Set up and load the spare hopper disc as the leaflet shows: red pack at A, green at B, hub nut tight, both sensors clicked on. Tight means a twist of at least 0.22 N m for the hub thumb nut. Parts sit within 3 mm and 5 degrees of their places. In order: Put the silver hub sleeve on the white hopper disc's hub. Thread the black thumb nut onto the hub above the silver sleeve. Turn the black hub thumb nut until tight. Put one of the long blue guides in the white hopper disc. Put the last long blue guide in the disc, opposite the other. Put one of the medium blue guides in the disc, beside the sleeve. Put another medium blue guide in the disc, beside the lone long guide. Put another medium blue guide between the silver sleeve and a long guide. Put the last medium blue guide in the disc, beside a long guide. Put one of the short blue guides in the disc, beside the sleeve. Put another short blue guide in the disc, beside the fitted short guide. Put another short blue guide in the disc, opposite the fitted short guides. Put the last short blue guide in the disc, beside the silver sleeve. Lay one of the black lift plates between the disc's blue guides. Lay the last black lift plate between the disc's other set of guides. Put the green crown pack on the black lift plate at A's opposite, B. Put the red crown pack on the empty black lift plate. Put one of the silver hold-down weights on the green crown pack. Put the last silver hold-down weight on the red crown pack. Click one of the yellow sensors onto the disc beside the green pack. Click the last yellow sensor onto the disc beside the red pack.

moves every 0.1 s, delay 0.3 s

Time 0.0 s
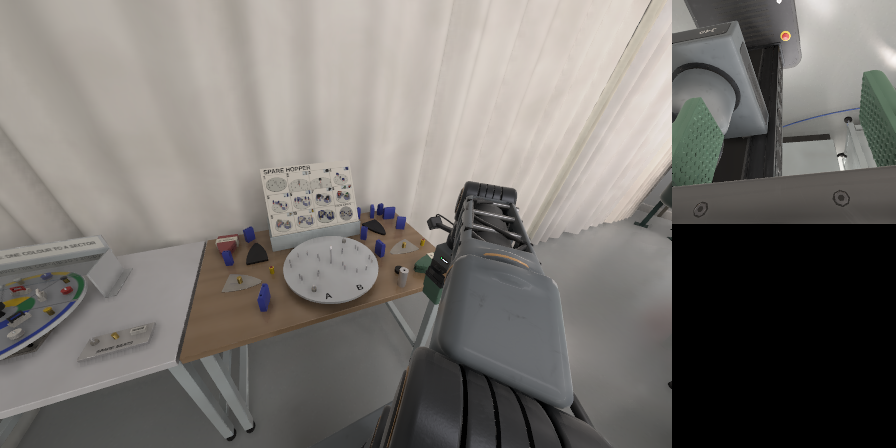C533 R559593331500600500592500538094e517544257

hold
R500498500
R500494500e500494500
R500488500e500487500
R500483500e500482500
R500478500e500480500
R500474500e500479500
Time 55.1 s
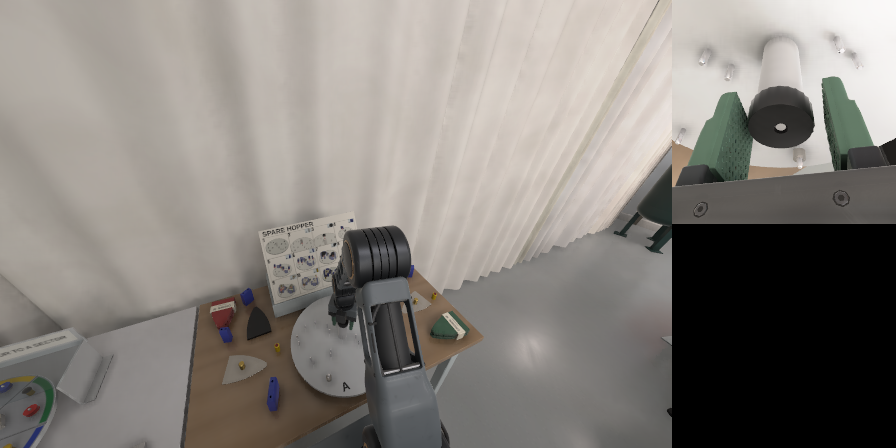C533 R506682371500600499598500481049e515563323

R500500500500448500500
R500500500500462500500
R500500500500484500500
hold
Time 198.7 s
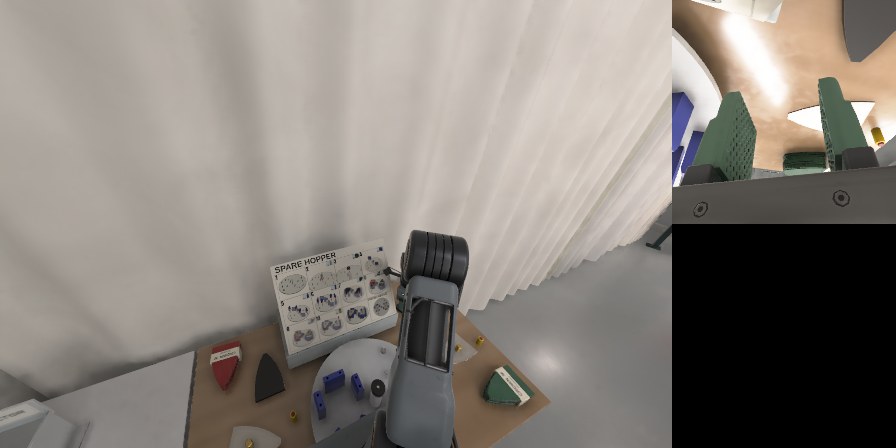C533 R566675386505600495564501577045e543568327

R490510550506499506500
R484515545503499503500
R482519539
R484521529
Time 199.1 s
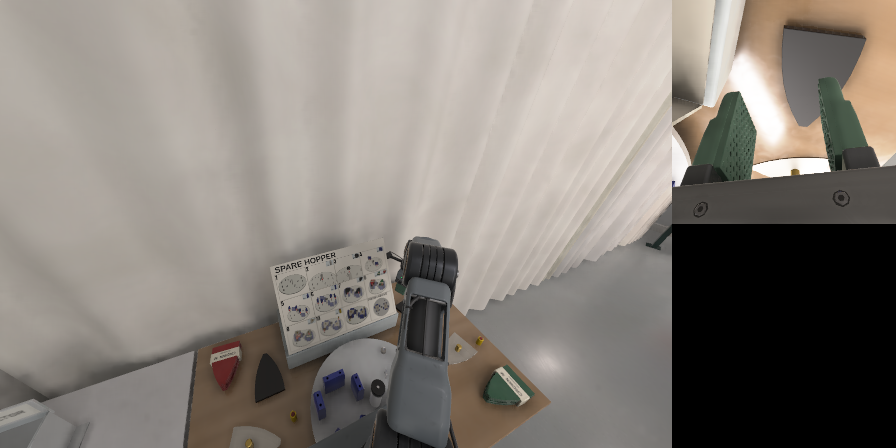C533 R566678410492600505562501578045e547582337

R488520518
R493517509
R497512503
R499506501
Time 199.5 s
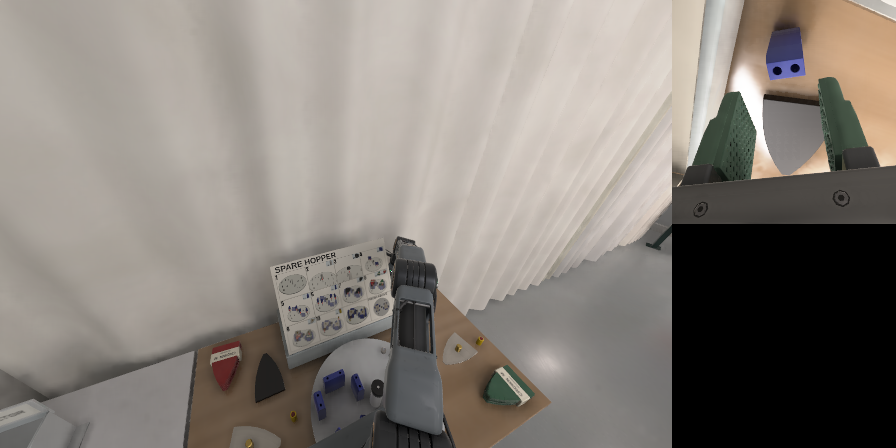C533 R559686425490599507561501579045e545601345

hold
hold
R500509500500501500500
R500517500500502500500
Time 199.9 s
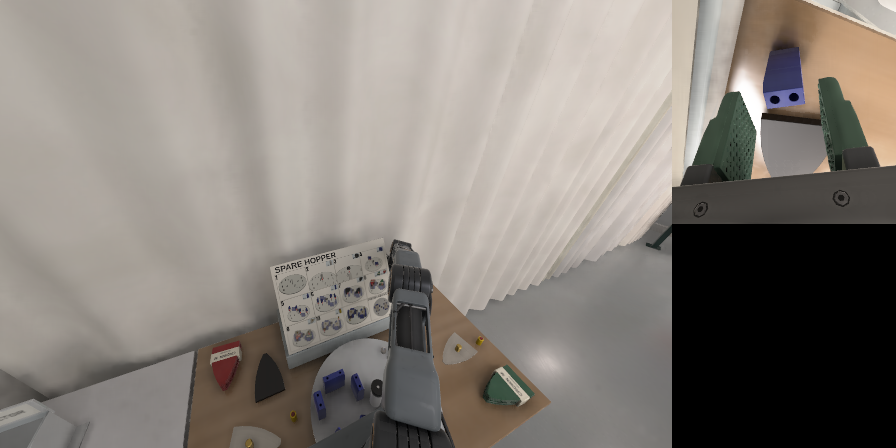C533 R558690426491599507562500579045e544607347

R500521500500502500500
R500520500
R501516499
R501511500
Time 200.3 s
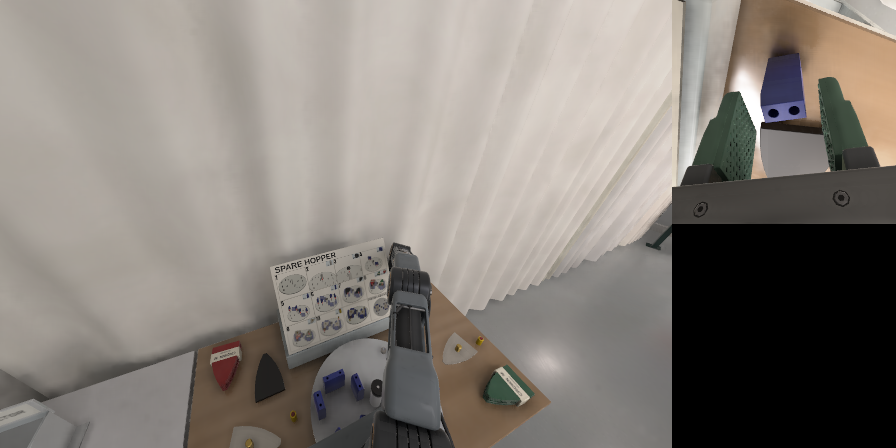C533 R558695426491599507563500578045e544610347

R500505500
hold
R500500500
R500500500500500500473
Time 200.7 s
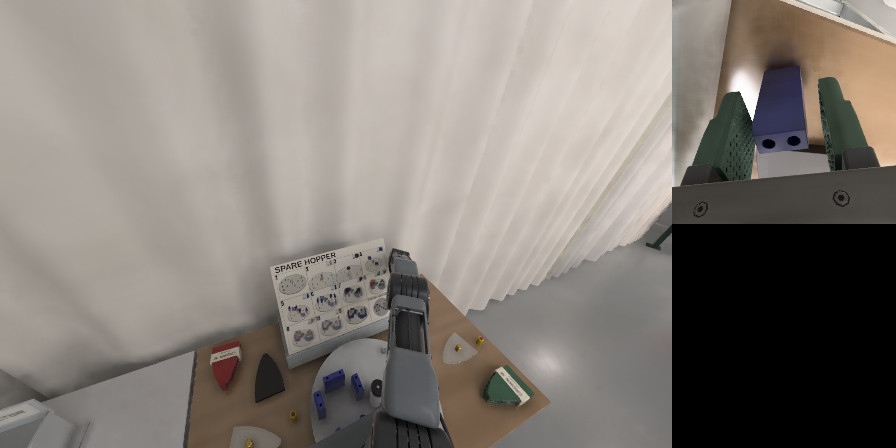C533 R558701426491599507563500577045e544615348

hold
hold
hold
hold
hold
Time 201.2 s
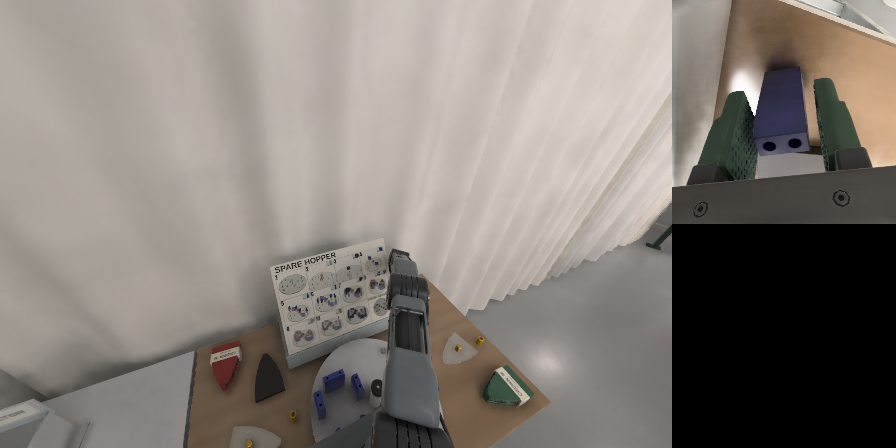C533 R558701426491599507563500577035e544616348

R500498500
R501490500
R503482497
R510478485500497500500
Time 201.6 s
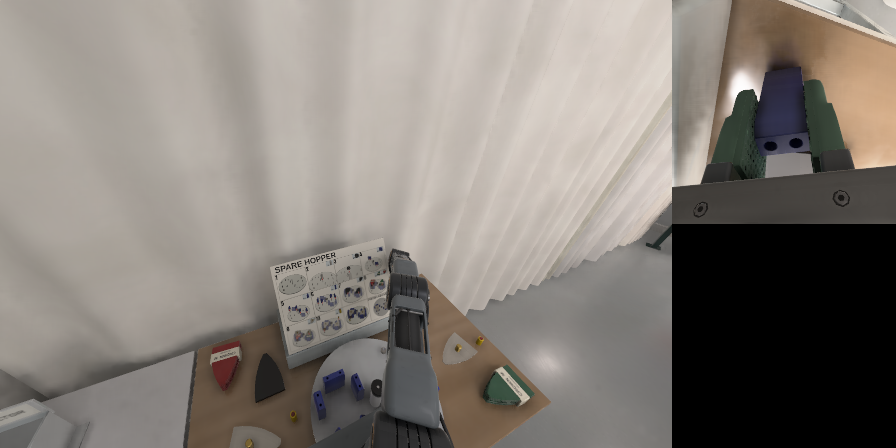C533 R558701426491599507563500577028e544616348

R518478472500494500500
R524482463500492500500
R524488458500491500500
R519491454499491500500
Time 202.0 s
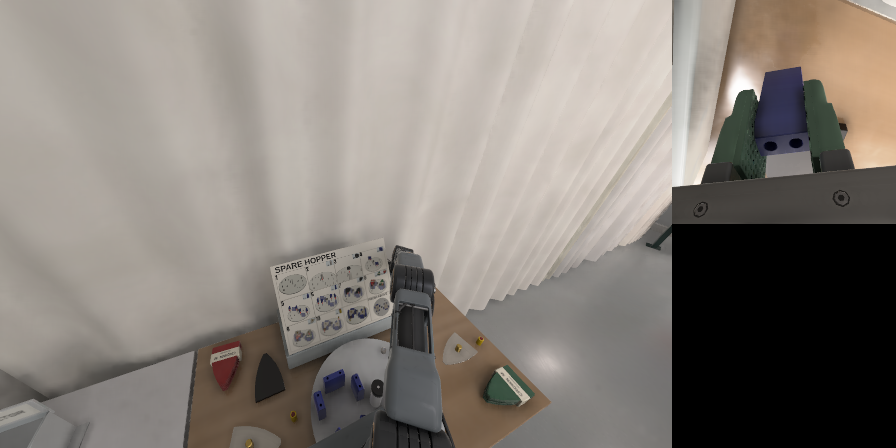C533 R561694422491599507561500579028e546607346

R513491451499491500500
R505491450499491500500
R497492451499491500500
R488493453500491500500
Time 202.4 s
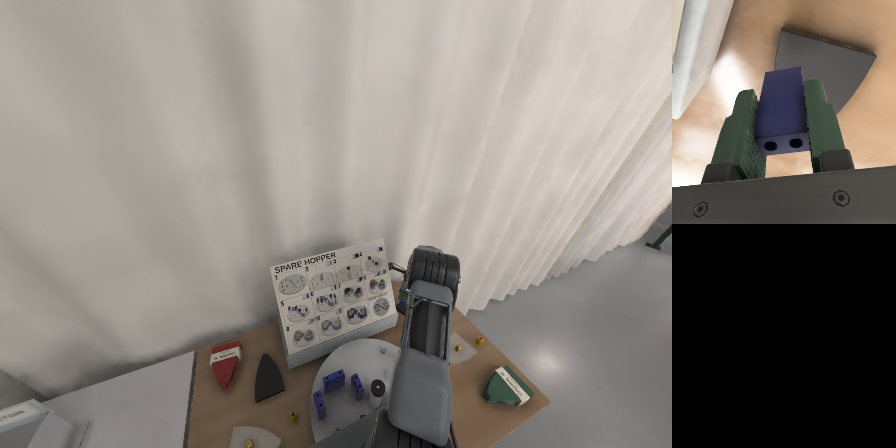C533 R570688402490599506550500587028e551588338

R480492456500491500500
R474492458499491500500
R470492460499491500500
R468491461499491500500
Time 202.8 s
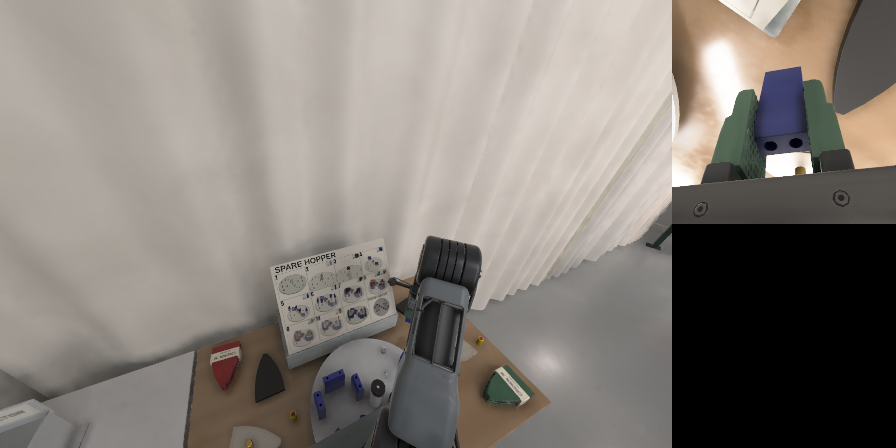C533 R568685381489599505538499593028e551573328

R467491462499491500500
R468492461500491501500
R469493461500491501500
R473495462499492500500
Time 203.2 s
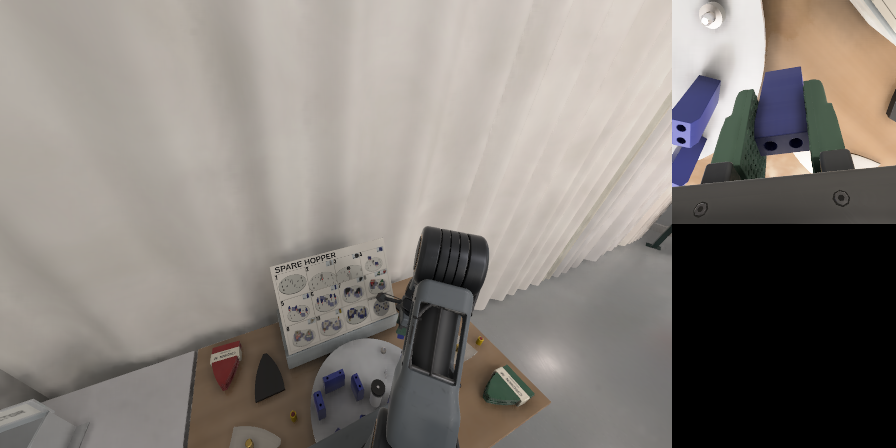C533 R554681363489599503524500597028e544561319

R479498464499493500500
R486503470500495501500
R492509477500497501500
R496512487500498500500
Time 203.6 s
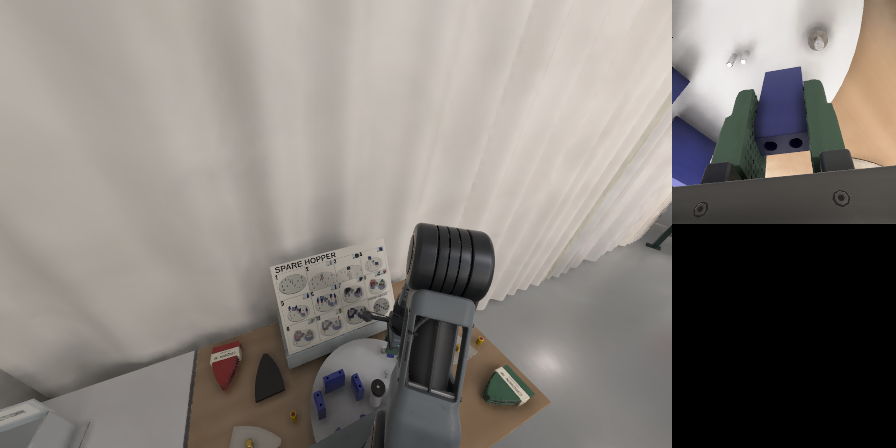C533 R542678346489599501512500599028e537553310

R499512495
R500507499
hold
hold
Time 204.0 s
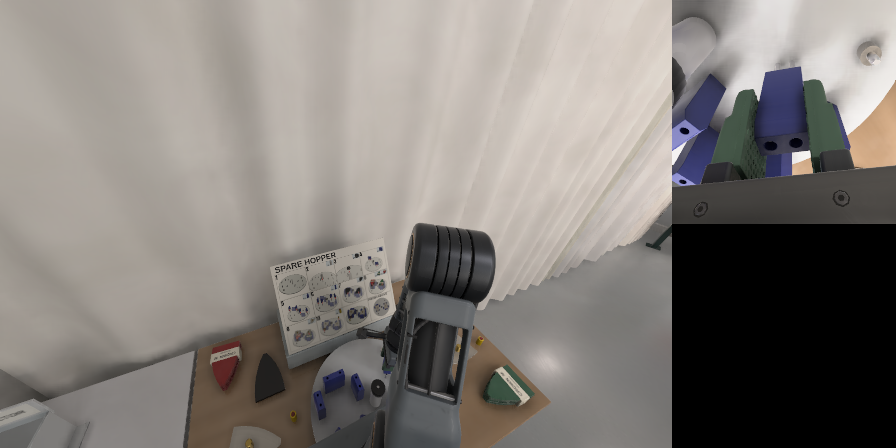C533 R538682337488599501507500600028e536552308

R500500500
R501501500
R501503500
R501505500
R501505500
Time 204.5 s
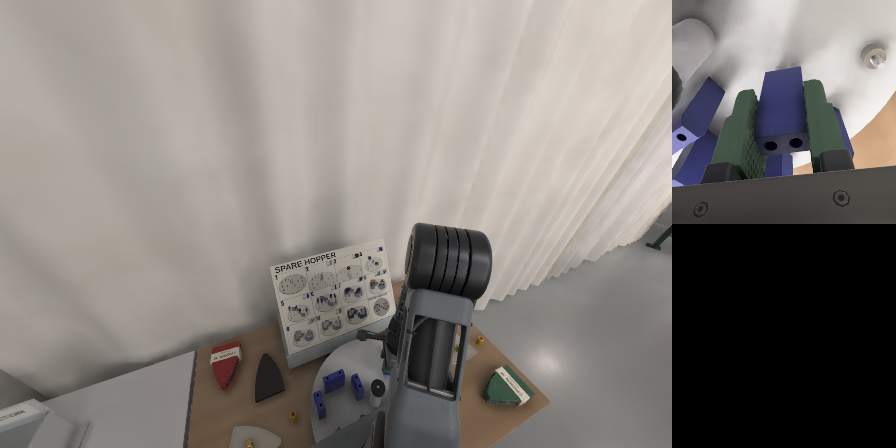C533 R538684337488599501507500600028e537553310

R501505501
R500505501
R500505500
R500505500500500500500
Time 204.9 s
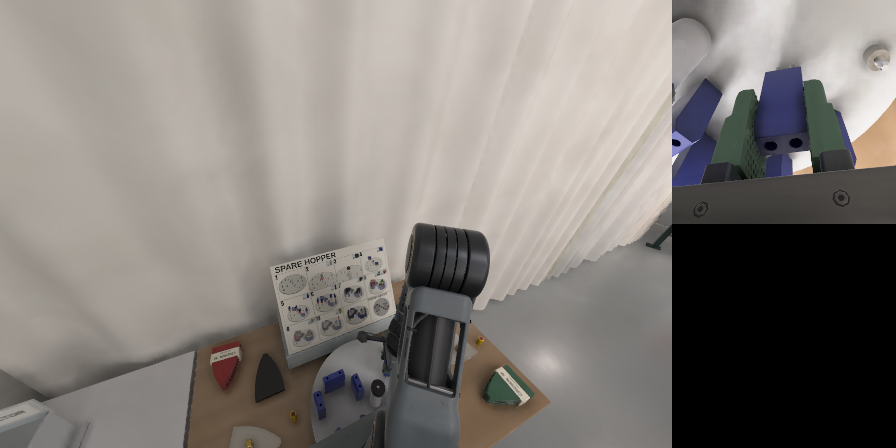C533 R539686337488599501507500600028e538555312

R501505500
R501505500
R500505501
R500506501
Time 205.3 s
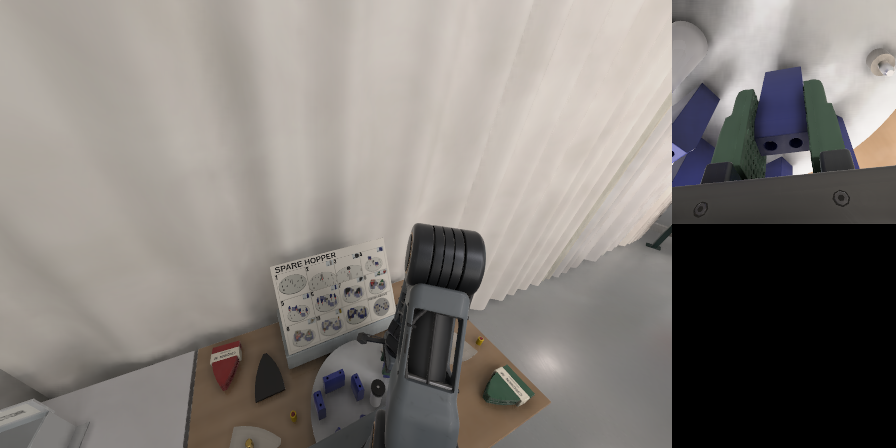C533 R539688337488599501507500600028e538556315

R500506500
R501505500
R500505500
R500505500
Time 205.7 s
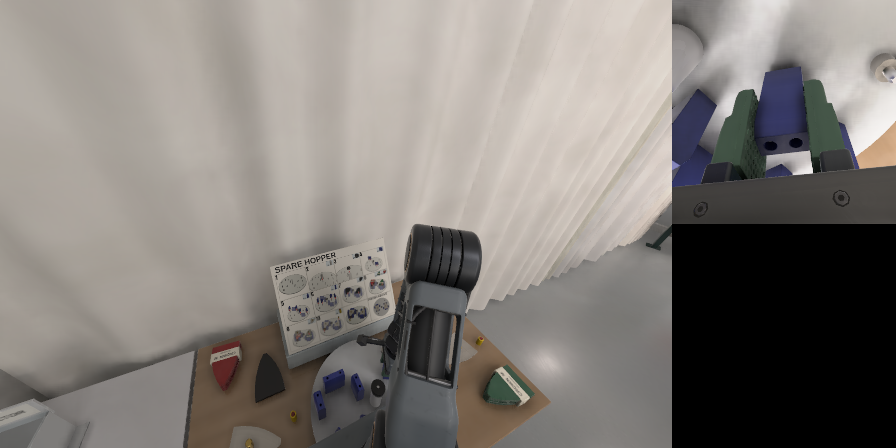C533 R539691337488599501507500600028e539558317

R500500500
hold
hold
hold
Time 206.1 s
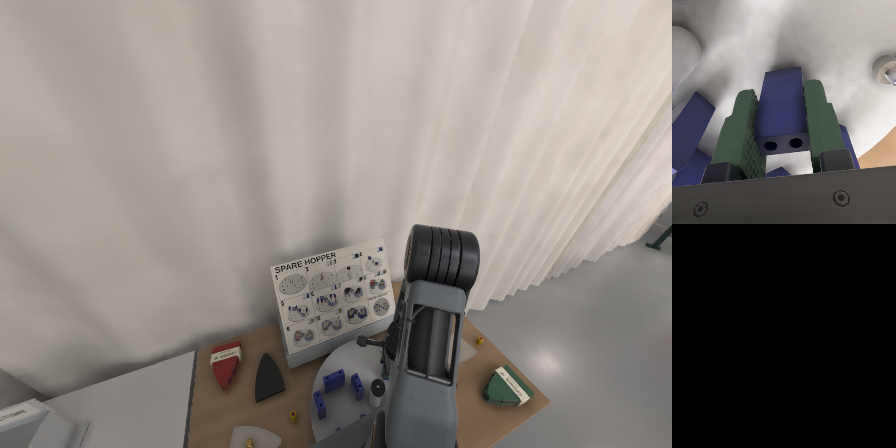C533 R539691337488599501507500600028e540559318

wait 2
R500500501500500500514
R501500501500500500512
hold
R501500500
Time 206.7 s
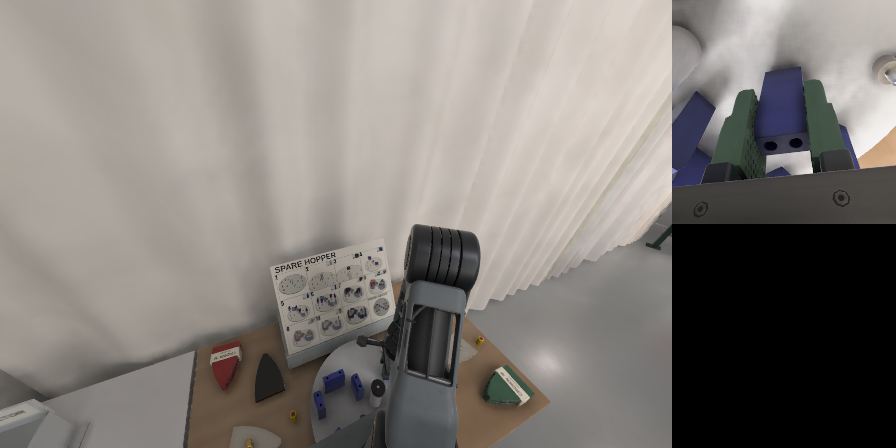C533 R539691337488599501507500600028e539559318

hold
hold
R499498500
R499488500
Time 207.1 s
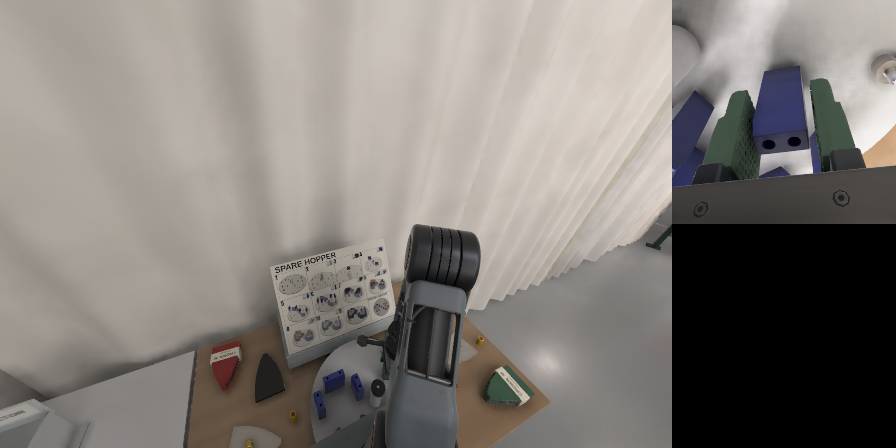C533 R539691337488599501507500600040e539559318

R500477501
R504466505500501500500
R510464512499504500540
R520480525499510499540
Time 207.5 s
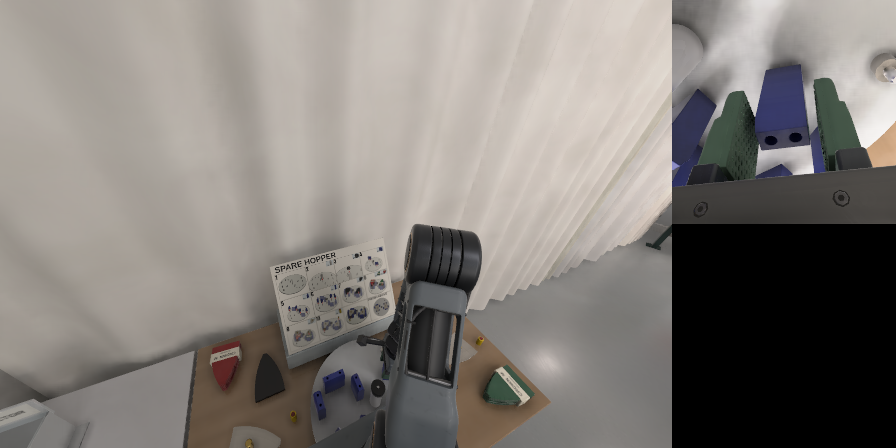C533 R539689337488599501507500600040e539557316

R527499537500516498540
R531508544499518498540
R531511544499518497540
R531512542499519497537
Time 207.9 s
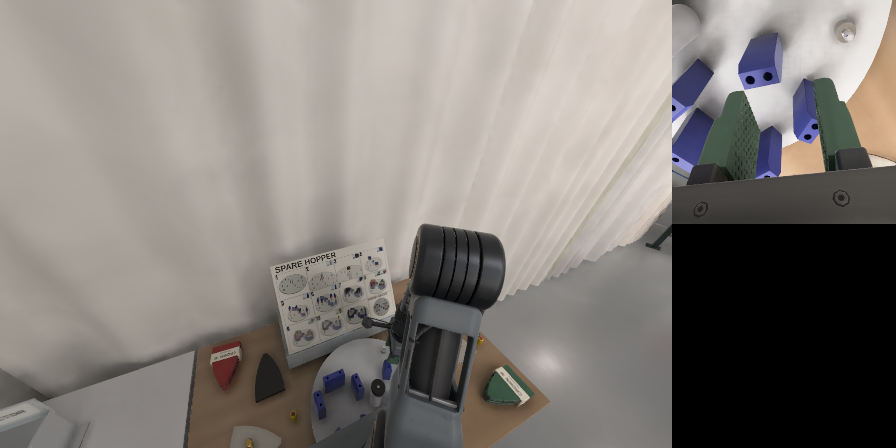C533 R544676344489599502515500599040e537551306

R530512542500519498500
R530512543500519498500
R530512544499519498500
R530513544499518498500
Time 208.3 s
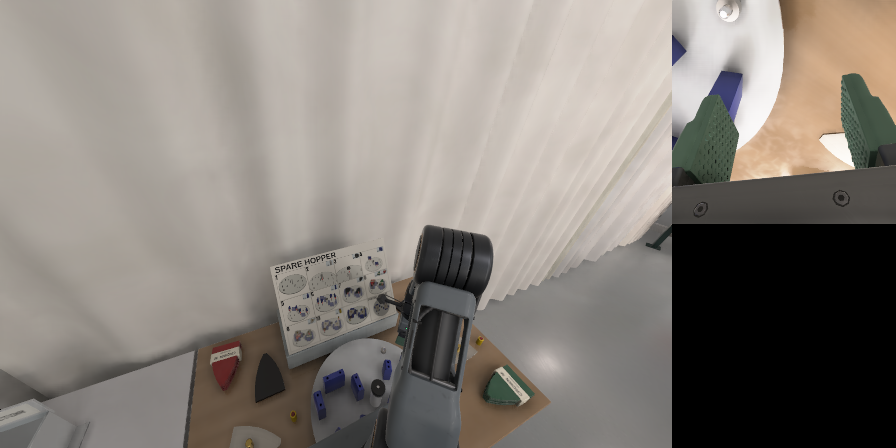C533 R557681362493600502542501591075e544560318

R530516542499518497500
R527519538499518498500
R524521534499517498500
R518523527499514498500
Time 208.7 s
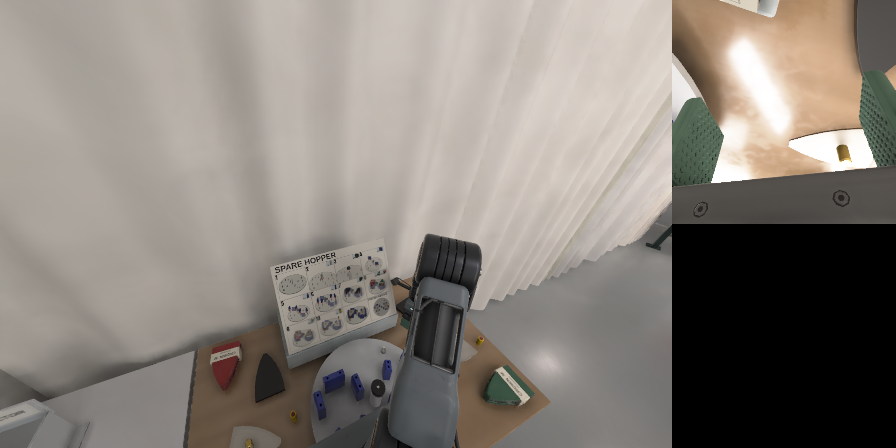C533 R571686381496600502566501575094e550573328

R512523519499510499500
R507520510500506500500
R503516504501503500500
R500509502
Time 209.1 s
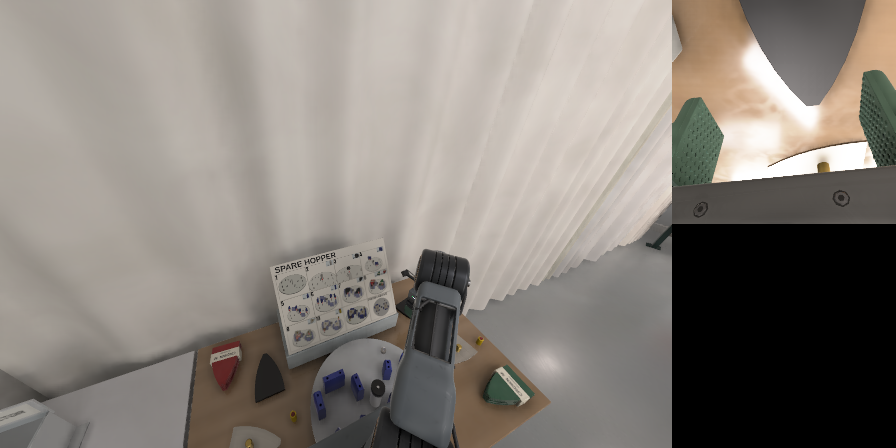C533 R582695396500600500583500556094e555590337

hold
hold
hold
R500505501500497500500
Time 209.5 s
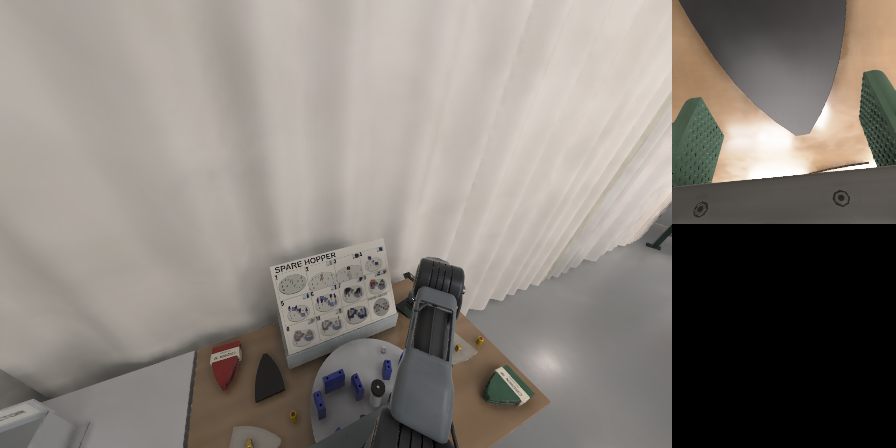C533 R584702399500600500586500551094e557597340

R500512503500494500500
R500515503500495500500
R500514501
R500511500
